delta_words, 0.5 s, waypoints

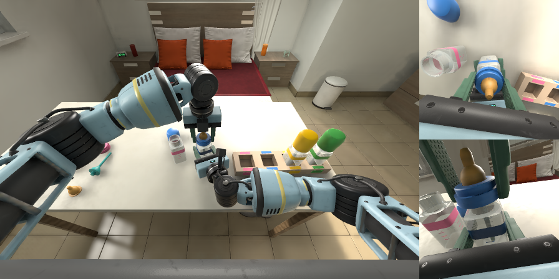R -28 455 360, -37 17 91, 93 0 37, 51. L -22 387 346, 0 100 0, 100 0 6, 52. Base. Head 0 49. Camera 508, 0 75 66, 100 0 0

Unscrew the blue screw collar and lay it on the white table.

R right 0 tipaway 0 close 11 L right 0 ccw 51 close 8 B500500500
